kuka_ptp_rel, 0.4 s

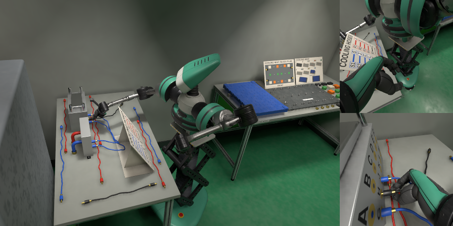R joints 20 59 -19 85 20 -92 152, 459 -602 906, 50 -28 -82, -68 -72 -17, 3, tips 11 33 124, 24 50 126, 6 52 127, -10 42 57, -22 41 52. L joints -2 132 0 117 -20 88 94, 250 292 1143, -34 20 -92, 32 94 9, 29, tips 15 -25 124, 24 -69 125, 7 -68 125, -10 -40 66, -21 -39 60. Torso joints 320. Base. Camera 976 1016 2093, -51 -65 -56, -82 57 8

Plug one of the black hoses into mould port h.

R: PTP_REL {A1 0.37, A2 0.02, A3 0.06, A4 0.35, A5 -0.14, A6 -0.64, A7 -0.11}
R: GRIP(0.0)
R: SET_thumb({thumb_x 0.4, thumb_y 4.0, thumb_z -2.0})
R: SET_index({index_x -0.9, index_y -2.9, index_z -1.5})
R: SET_middle({middle_x -0.3, middle_y -2.3, middle_z -0.9})
R: SET_ring({ring_x -0.5, ring_y 0.4, ring_z -1.0})
R: SET_little({little_x -0.3, little_y 0.9, little_z -0.8})
L: PTP_REL {A1 0.15, A2 -0.08, A3 -0.17, A4 0.03, A5 -0.07, A6 0.04, A7 -0.06}
L: GRIP(29.2)
SET_base({forward 0.3, left -0.2, turn_left 0.05})
